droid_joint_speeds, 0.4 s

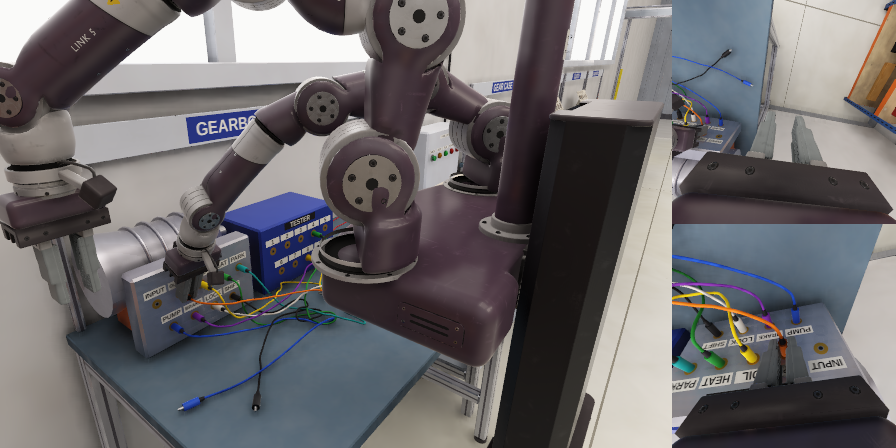R joints -46 60 30 47 -35 30 74, 508 178 987, 42 1 -91, 0 100 1, 12. L joints 41 -14 71 68 0 55 -40, 326 423 1177, 0 0 -100, -1 100 0, 25. Torso joints 892. Base. Camera -204 577 1431, 58 -73 -36, -79 -62 0

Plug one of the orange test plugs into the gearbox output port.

[0.00, 0.02, -0.01, -0.01, 0.01, 0.01, -0.02, 1.00, 0.00, 0.00, 0.00, 0.00, 0.00, 0.00, 0.00, 0.73, 0.000, 0.000, 0.000, 0.000]
